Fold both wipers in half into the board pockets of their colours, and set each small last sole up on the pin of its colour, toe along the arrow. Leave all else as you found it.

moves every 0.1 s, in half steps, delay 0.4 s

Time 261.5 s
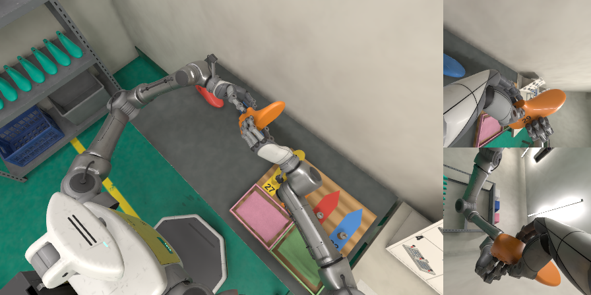C566 R510672341471505596425437481046t513519634i525581635m506582635r489583631e562688214 L505673356537483409421443479016t516465634i525433635m506432635r488434631e383699382

Rt501513498i499495499m500497499r500499500 Lt496467485
Rt502520496i499492498m500495499r500497500 Lt496467485
Rt502521496i499490498m500494499r500497499 Lt496467485
Rt501520496i499488498m500493498r500496499 L497498500500500500500t497476491i498515495m500507498r500503499
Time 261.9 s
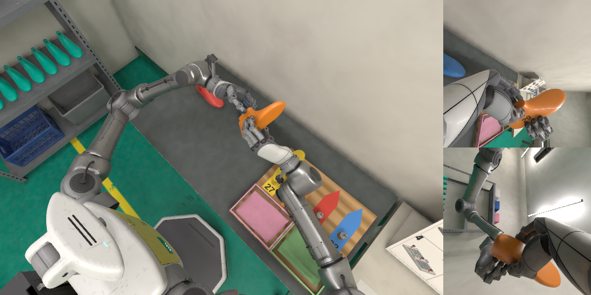C566 R510672341471505596425437480044t513519634i525577636m506580636r488581631e562688214 L506673356537483409421443478016t516465634i525433635m506432635r489434631e383699382

Rt501520496 Lt499493498i500504499m500502499r500501500
Rt501520496 Lt500501500i500499500m500499500r500499500
Rt501520496
Rt501520496 L497498497i500499500m500499500r500499500
Rt501521496 Lt500501500m500499500r500499500
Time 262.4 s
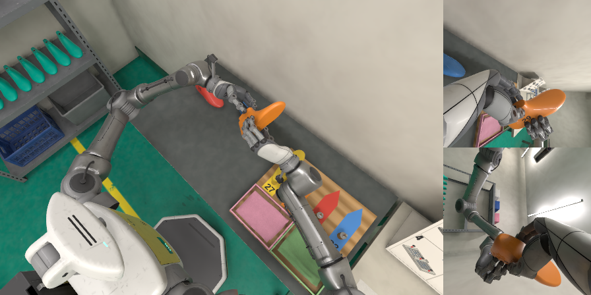C566 R510672341471505596425437480041t514522634i525577635m507579635r489580631e562688214 L505673356537483409421443478016t516465634i525433635m506432635r489434631e383699382

Rt501521496 Lt500503500i500497500m500497500r500496500
Rt501521496 Lt499509500i500493500m500492500r500493500
Rt501521496 Lt498510500i500489499m500490500r500489500
Rt501521496i499490498 Lt499508500i500492499
Rt501521496 Li500496500m500497500
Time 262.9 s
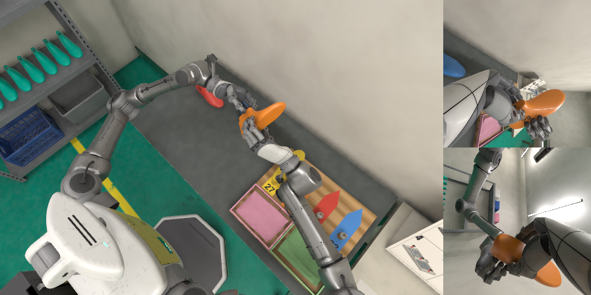C566 R510672341471505596425437480040t514521634i525577636m507579635r489580631e562688214 L505673356537483409421443478021t516467634i525430636m506429635r489432631e383699382

Rt501521496 Lm500501500
Rt501521495 L496498501t500502500i500499500m500499500r500498500
Rt501521495 L492502512t499503500i500498500m500498500r500497500
Rt501521495 L488504526m500498500
